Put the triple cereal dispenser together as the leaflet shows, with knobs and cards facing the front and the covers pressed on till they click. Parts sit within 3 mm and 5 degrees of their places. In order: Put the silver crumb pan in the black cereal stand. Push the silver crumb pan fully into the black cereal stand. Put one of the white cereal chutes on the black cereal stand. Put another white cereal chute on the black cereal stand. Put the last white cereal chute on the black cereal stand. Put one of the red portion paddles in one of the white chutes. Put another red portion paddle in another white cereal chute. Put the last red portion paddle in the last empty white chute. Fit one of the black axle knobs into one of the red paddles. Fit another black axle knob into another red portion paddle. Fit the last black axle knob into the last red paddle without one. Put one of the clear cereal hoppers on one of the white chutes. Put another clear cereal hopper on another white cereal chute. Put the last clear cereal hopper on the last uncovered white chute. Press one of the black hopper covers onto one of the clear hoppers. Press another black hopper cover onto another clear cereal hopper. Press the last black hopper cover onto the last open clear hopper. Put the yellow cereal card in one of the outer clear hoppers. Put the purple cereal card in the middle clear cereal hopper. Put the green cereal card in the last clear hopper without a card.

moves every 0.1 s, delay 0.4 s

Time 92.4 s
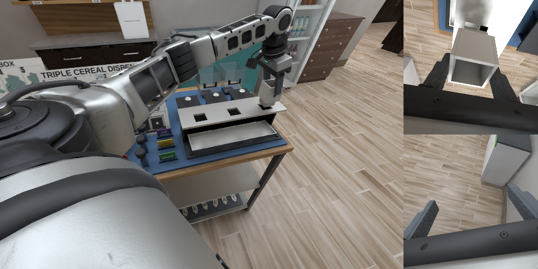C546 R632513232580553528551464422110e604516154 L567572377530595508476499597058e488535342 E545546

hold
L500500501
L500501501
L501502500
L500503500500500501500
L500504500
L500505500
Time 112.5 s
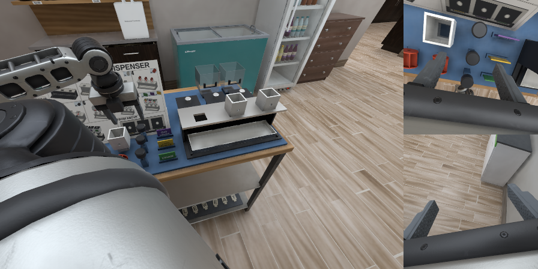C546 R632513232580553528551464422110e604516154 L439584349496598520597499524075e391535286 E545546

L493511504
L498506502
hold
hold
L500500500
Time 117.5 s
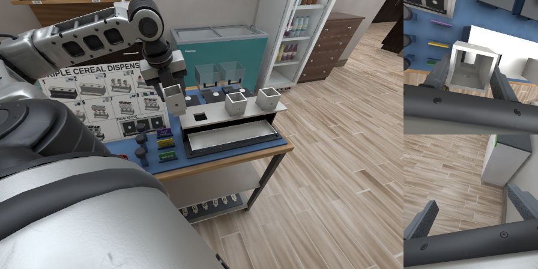C546 R632512232580553528551464422110e604515154 L483567358508596526596485524058e411529324 E545546

L508508501
L503506501
L500503500
hold
hold
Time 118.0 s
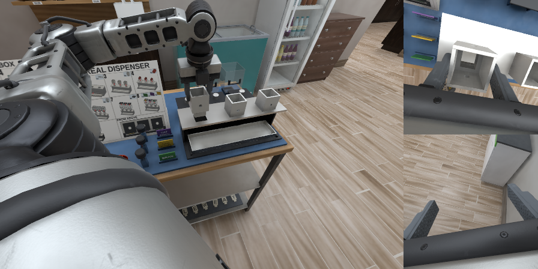C546 R632513232580553528551464422110e604516154 L500571361495598520597500524058e432527339 E545546

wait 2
L500500500
L500501501
L500502501
L500503500
L500504500
L500505500
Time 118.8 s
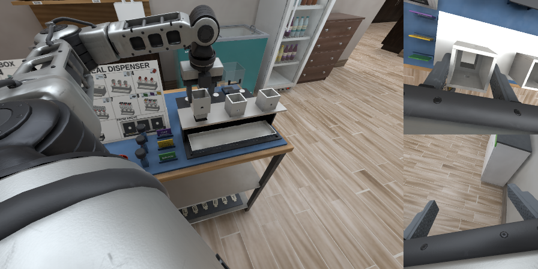C546 R632513232580553528551464422110e604516154 L501572361495598520597500524058e432527339 E545546

L500506500
L500506500
L500505500
L500503500
L500502500
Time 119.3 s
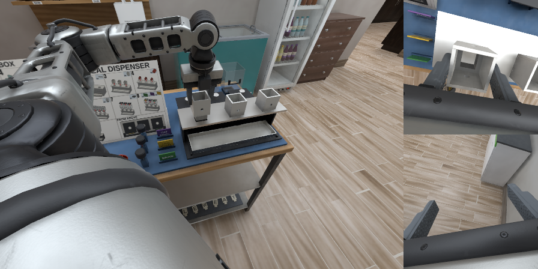C546 R632513232580553528551464422110e604516154 L501574362495598520597500524058e432528339 E545546

hold
hold
hold
L500501500
L500503500500499500500
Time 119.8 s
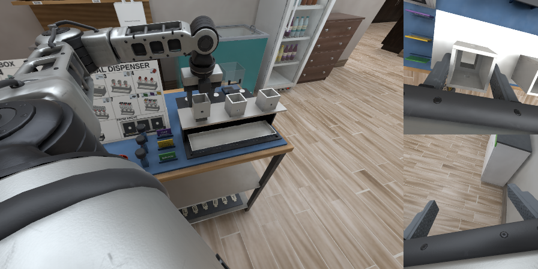C546 R632513232580553528551464422110e604516154 L501577362495598520597500524058e432528339 E545546

L500506500
L500508499501500500500
L500508499
L500507500
L500505500
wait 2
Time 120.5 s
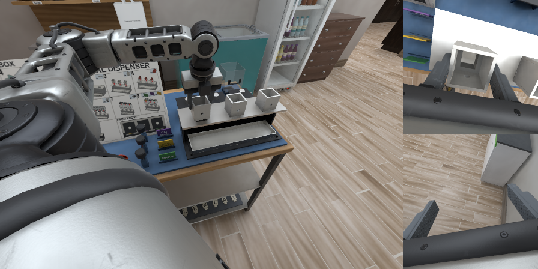C546 R632513232580553528551464422110e604516154 L501579362495598521597499525058e432529339 E545546

L500501500500500500515
hold
L500500500
hold
L500499500
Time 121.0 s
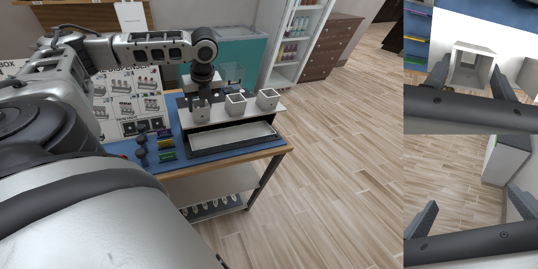C546 R632513232580553528551464422110e604516154 L501581361495598521597499525058e432529339 E545546

L500495500
L500488500
L500480500
L498474499500499500500
L493475498500498498500
L485480496500496497464
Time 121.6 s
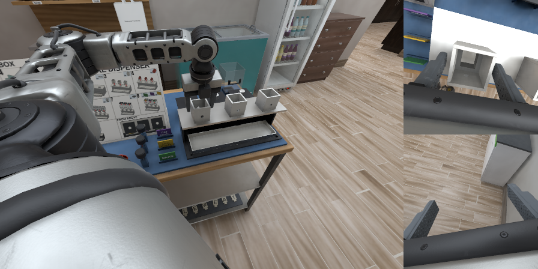C546 R632513232580553528551464422110e604516154 L501580361495598521597499525073e432529339 E545546

L475491492499490494500
L467503489498483491500
L460512488496475489500
L456516486494469488500
Re500500501 L455517485492464488500e458508454
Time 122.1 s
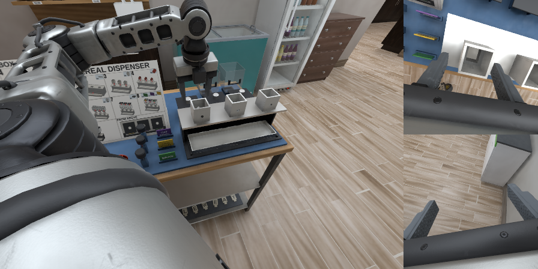C546 R632513232580553528551464422110e604516154 L496568360498598521595496530053e429527337 E545546

L455516484491461489500e463510451
L455515484490460491500e471509452
L454514484488460493500
L454513484488460494500
L453513484487460496500
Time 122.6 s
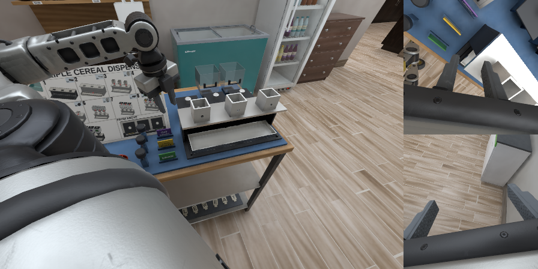C546 R632513232580553528551464422110e604516154 L472575353510599513561484578037e405530317 E545546

L453512483487461498500e490502461
L453511483486461499500e493500465
L452510483486460501500e496497470
L452509482485460504500e497494474
L452510481485460506500e498492478
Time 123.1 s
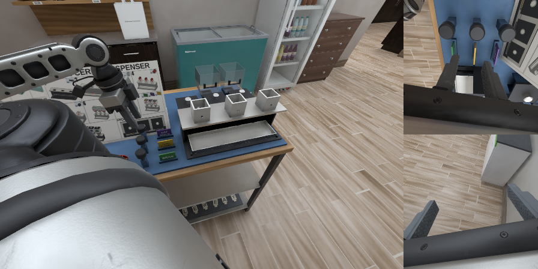C546 R632513232580553528551464422110e604516154 L446583344516599500487502599037e392533291 E545546

L453510480485460507500e499491482
L457511480486460509500e500490487
L462514479486460512500e500490492
L473518481487463513500e500492498
L487521484488467513500e500495503
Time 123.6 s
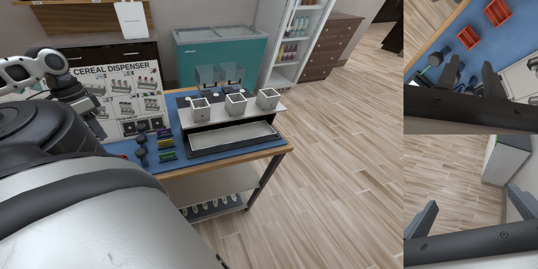C546 R632513232580553528551464422110e604516154 L420588334516598486421521557037e389530274 E545546

L499522489491474511500
L505520493494483508500
L505515497497491504500
L503510499
L501505500
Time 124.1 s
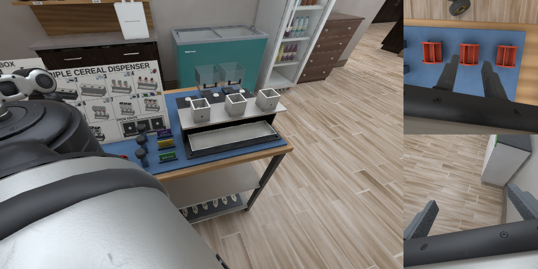C546 R632513232580553528551464422110e604516154 L405598324509595471401506488037e389526271 E545546

L501502500500500500500
L500500501
hold
hold
hold
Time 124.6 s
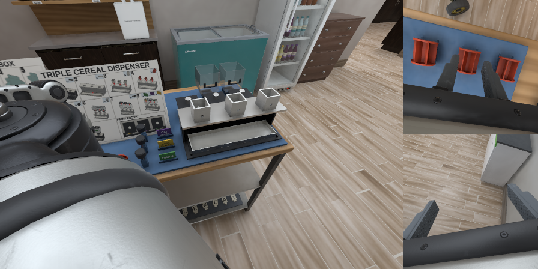C546 R632513232580553528551464422110e604516154 L407604323508595468403500476037e389527274 E545546

L500502499
L501504499
L501507500
L501510500
L500513500
L500514500
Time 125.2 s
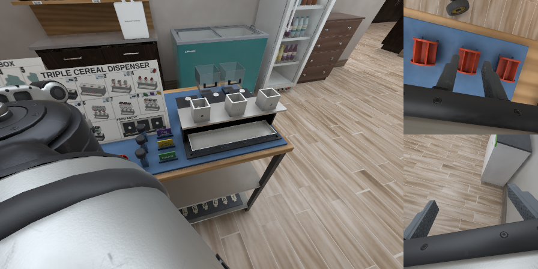C546 R632513232580553528551464422110e604516154 L407605323508595468403500475037e389527274 E545546

L500514500
L500512500e501507502
L500508500
L500505500501500500500
hold
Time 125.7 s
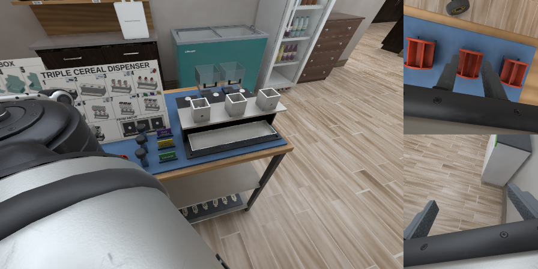C546 R632513232580553528551464422110e604516154 L407611323508594468403500475037e389529276 E545546

hold
L500500500
L500500500500500500476
hold
hold
hold
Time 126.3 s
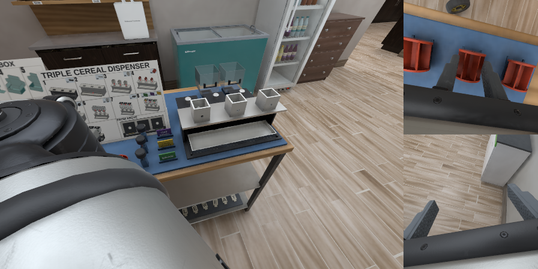C546 R632513232580553528551464422110e604516154 L407615323508595469403500476037e389531276 E545546

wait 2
L500497500
L501492500
L503485501500502499500
L506479502501505498500
L513472504503510497500
L520468507505514496500e500496494
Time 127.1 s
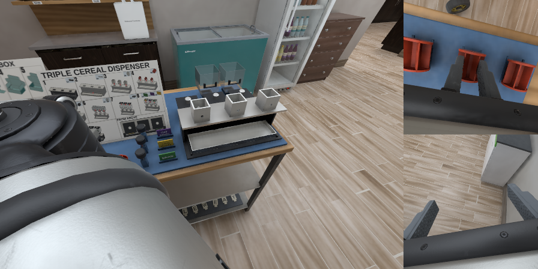C546 R632513232580553528551464422110e604516154 L407614323508595469403500476023e389531276 E545546

L528466510506519494500e500500498
L534466513507523493500
L538468514507524494500
L540471515507524494500
L541473515508525494500e502506522
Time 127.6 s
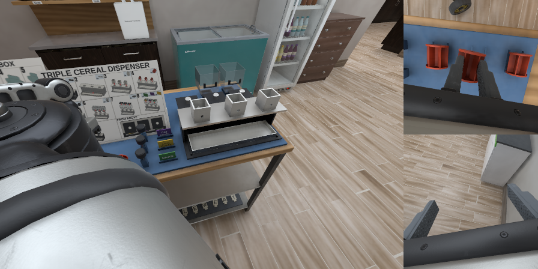C546 R632513232580553528551464422110e604516154 L413601325508596472401505490023e389527274 E545546

L543475515508525495500e504507528
L544476516508524496500e507503534
L544478516507524497500e509502538
L544479516507525498500e514502543
L545480517508525498500e518502545
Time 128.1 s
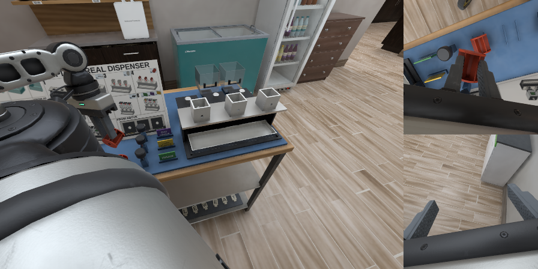C546 R632513232580553528551464422110e604516154 L434583332509598483408515537023e390528281 E545546

L546481517508525498500
L546482517507525499500
L546484517507524500500
L547485517507524501500
L547485517507525502500
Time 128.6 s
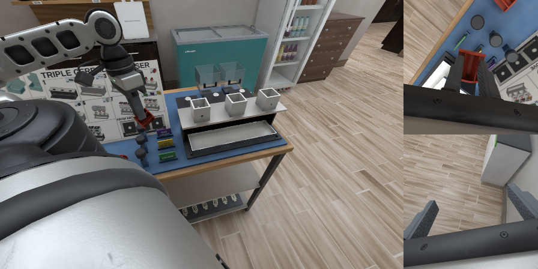C546 R632513232580553528551464422110e604516154 L459571341508599493437510577023e396529304 E545546

L547486517507525502500
L547487517507525502500
L547488517507525503500
L547488517506524504500e548492523
L548489517506524504500
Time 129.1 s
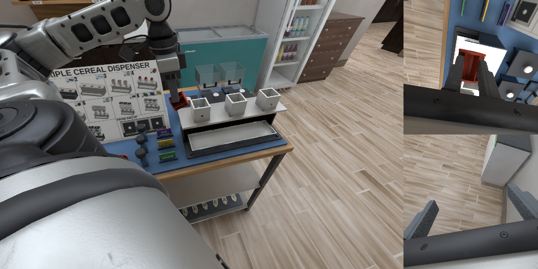C546 R632513232580553528551464422110e604516154 L485562350506600503480498598023e416528328 E545546

L548491518506525505500
L547493518506525506500
L548494518506525506500
L548495518505524506500
L548498518505524507500e550489497
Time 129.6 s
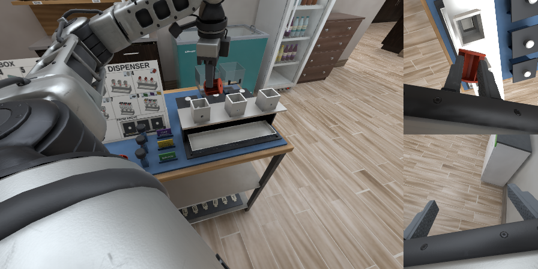C546 R632513232580553528551464422110e604516154 L512555359503599512528487595023e443525343 E545546

L548500518505525508500e552489493
L547503518505525509500e554493489
L546507518504524509500e553495484
L540513517504522508500e546497482
L533517514503518507500
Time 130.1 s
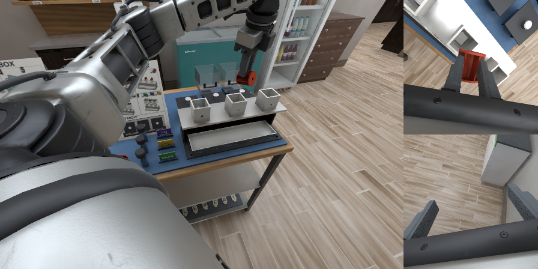C546 R632513232580553528551464422110e604516154 L539552368498598521571486569023e472520345 E545546

L522518510502513505500
L513518507502509503500
L506514505
L502509502500501500500
L500505500500500500500
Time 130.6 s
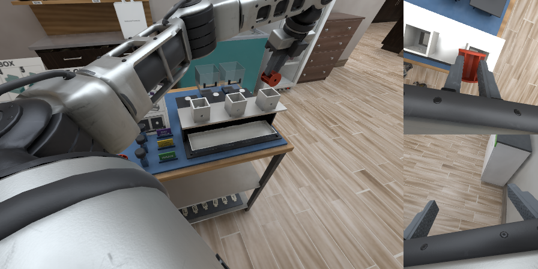C546 R632513232580553528551464422110e604516154 L562557377493595529595497532023e500518335 E545546

hold
hold
hold
hold
hold
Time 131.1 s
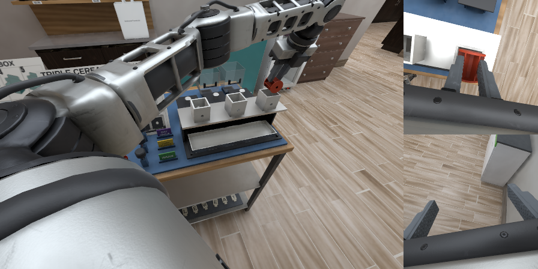C546 R632513232580553528551464422110e604516154 L566563378492595531597500524023e505521333 E545546

L499500501
L499501501
L500502500
L500503500499500501500
L500505500
L500506499500500500500
L499506500
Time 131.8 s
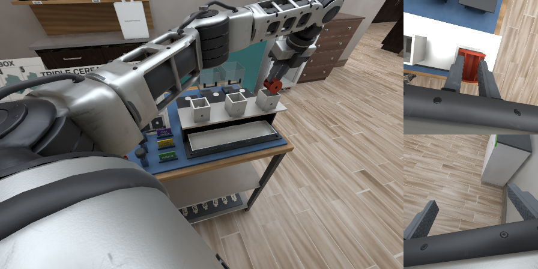C546 R632513232580553528551464422110e604516154 L566564379492595531597500525023e504521333 E545546

L499505500
L500504500
hold
L500501500
hold
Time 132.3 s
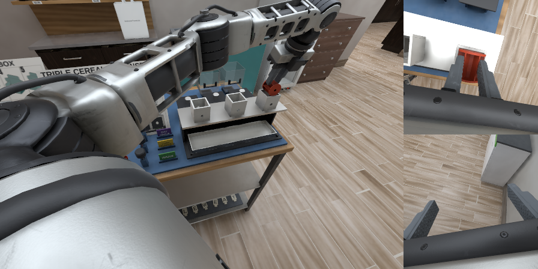C546 R632513232580553528551464422110e604516154 L566566378492595531597500525023e504522333 E545546

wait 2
L500502500
L500506500
L500511500
L500516500
L500519500
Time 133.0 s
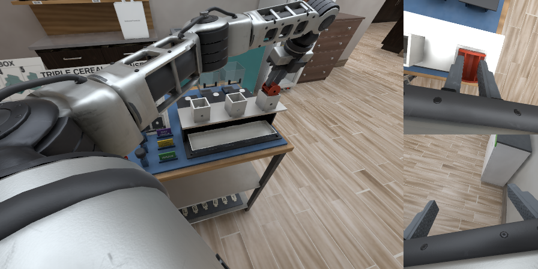C546 R632513232580553528551464422110e604516154 L566567378492595531597500525023e504523333 E545546

L500519500
L500516500
L500512500
L500507500
L500504500
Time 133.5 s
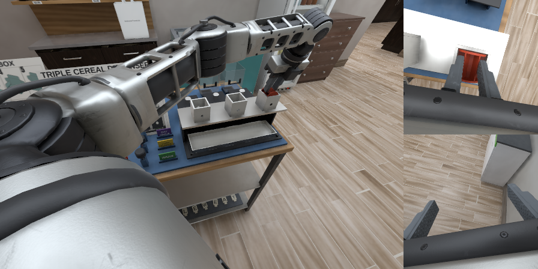C546 R632513232580553528551464422110e604516154 L566574378492595531597500525023e504526334 E545546

hold
hold
L500500500500500500515
L500500500500500500504
hold
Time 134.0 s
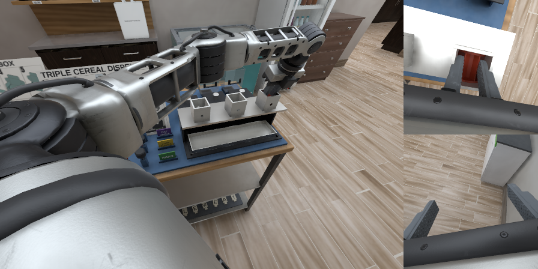C546 R632513232580553528551464422110e604516154 L566580378492595531597500525023e503529334 E545546

L500497500
L500493500
L500485500
L499479500
L497474501500498499500
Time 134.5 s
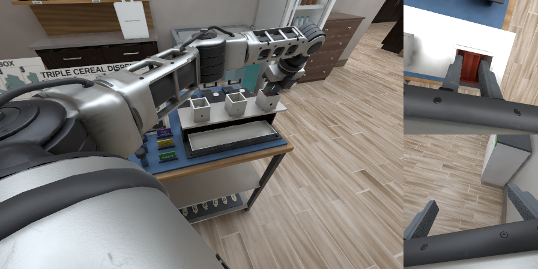C546 R632513232580553528551464422110e604516154 L566580378492595531597500525027e503529334 E545546

L493472502499496497500
L485475503497492494500
L476480504496487491509e467491515
L466487503495482488500
L458493500493478486500
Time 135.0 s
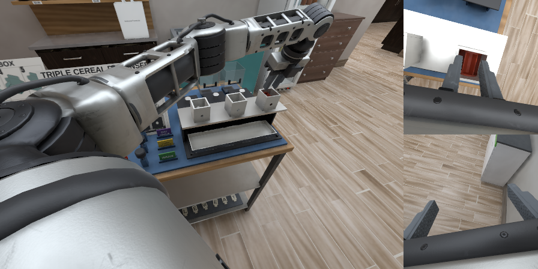C546 R632513232580553528551464422110e604516154 L565569379492595531596499527027e503525334 E545546

L454497496492476486500
L452499493491476487500
L452500490490476488500
L452501488489476489500
L453501487489476490500e445503493
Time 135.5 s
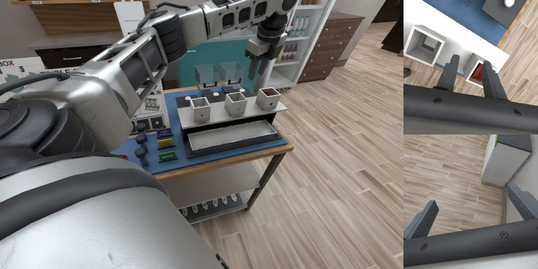C546 R632512232580553528551464422110e604515154 L547561380505598521581484556036e482522343 E545546

L453501486488476492500
L453501485488477493500
L453502484488477494500
L453502484487477495500
L453503484487477496500
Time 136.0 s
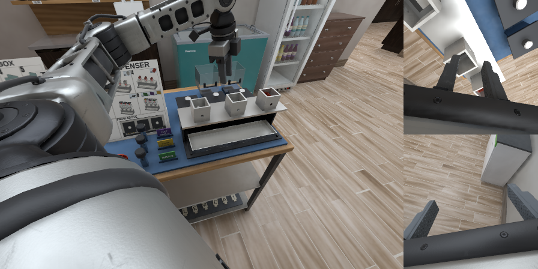C546 R632513232580553528551464422110e604516154 L521561374520598508543484589036e449527344 E545546

L453503483487477496500
L453504482486477498500
L453504482486478499500
L454505482487478500500
L454506482487478501500
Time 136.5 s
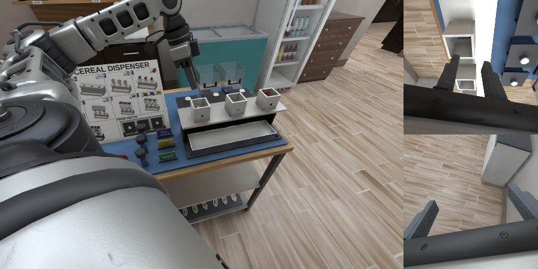C546 R632513232580553528551464422110e604516154 L494562366529596497499504600036e422529333 E545546

L453506482487479502500e477498466
L453506482487479503500
L454508481487479504500
L454509480487478506500
L454509480487478507500
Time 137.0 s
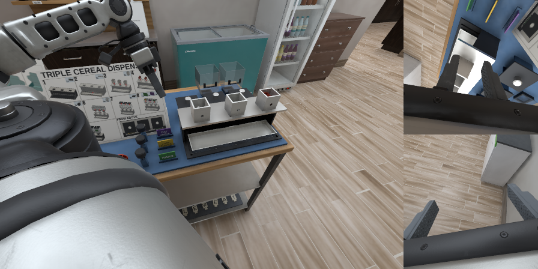C546 R632513232580553528551464422110e604516154 L471564357533594487461526588036e402526314 E545546

L454510480487479507500
L455512480488479508500e493494472
L455513480489478509500
L455514480489478510500
L456515479489479511500
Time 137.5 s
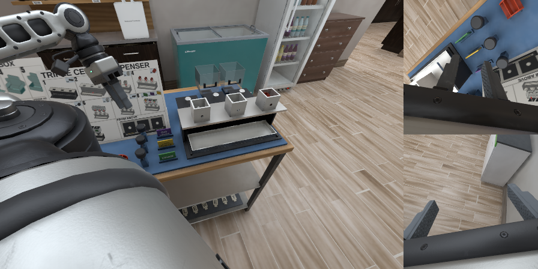C546 R632513232580553528551464422110e604516154 L442569345532592477424539552036e393523295 E545546

L456517479490479511500
L457519479491479512500
L458521479492481512500e500495487
L460523479494485512500e500497488
L462526480497489511500e500499488
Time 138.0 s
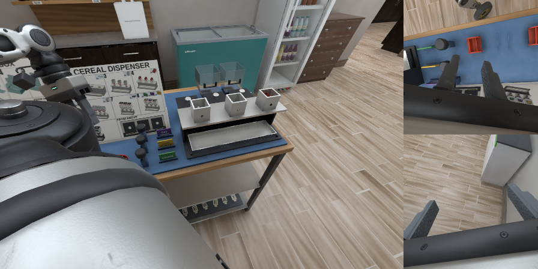C546 R632513232580553528551464422110e604516154 L417577334526592470405529508036e390518281 E545546

L466529481499494510500e499503489
L471530483501498508500
L478528487501500506500
L485524491501500504500
L493517496
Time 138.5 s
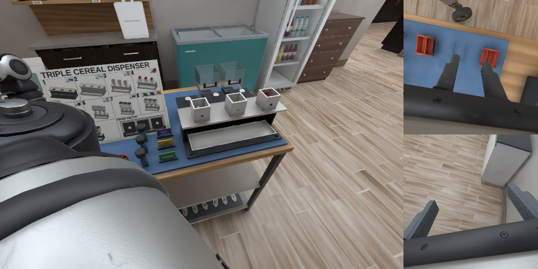C546 R632513232580553528551464422110e604516154 L394590323516593467403508476036e390515274 E545546

L498511499501500501500
L500505500
hold
hold
hold
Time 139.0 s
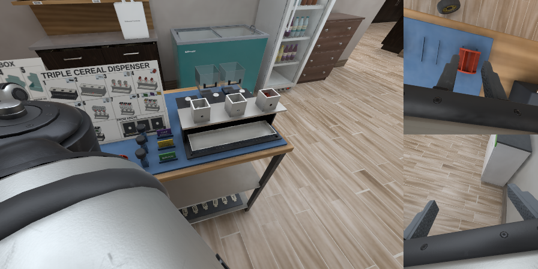C546 R632513232580553528551464422110e604516154 L385604317509594468403501475036e390519271 E545546

L500502500
L500504500
L500507500
L500510500
L500513500
L500515500500500501500
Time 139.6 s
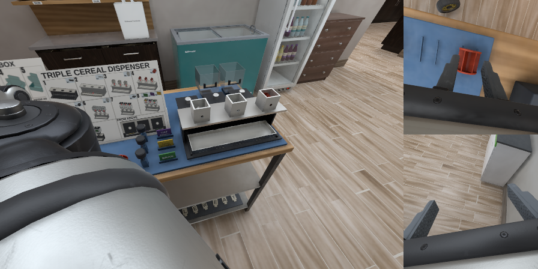C546 R632513232580553528551464422110e604516154 L385605318508595469403500475036e390519271 E545546

L500514501
L500511501
L500508500
L500505500
L500503500
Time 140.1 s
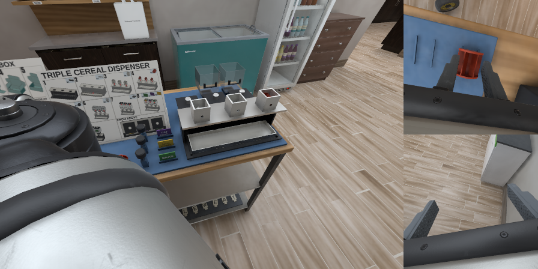C546 R632513232580553528551464422110e604516154 L385612317507595468403499475036e389522273 E545546

hold
hold
L500499500500500500477
hold
hold
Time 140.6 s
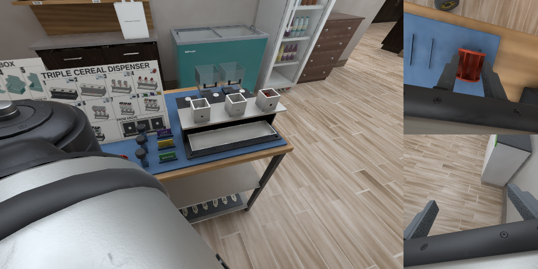C546 R632513232580553528551464422110e604516154 L385615318507595469403499475036e389524275 E545546

hold
hold
hold
hold
hold
L500497500
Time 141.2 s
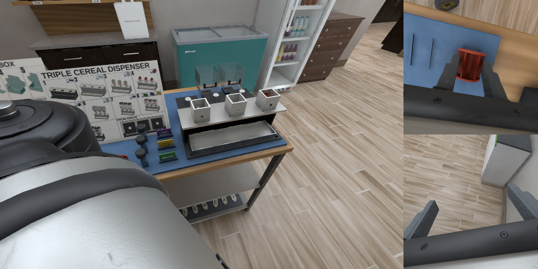C546 R632513232580553528551464422110e604516154 L385615318507595469403499475029e389524275 E545546

L501493500500501499500
L503486502501502498500
L507480505502505497500
L514475511504511493500
L520472517507516490500
L527471522509522487500e500502495
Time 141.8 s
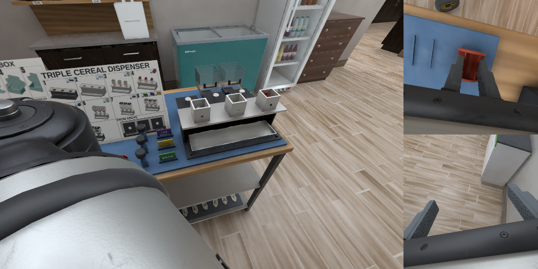C546 R632513232580553528551464422110e604516154 L385613318508595469403500476023e389523274 E545546

L533472526511527486500e499508498
L537473528514530486500
L538474527515531487500
L539475526515531489500
L540475526516530491500
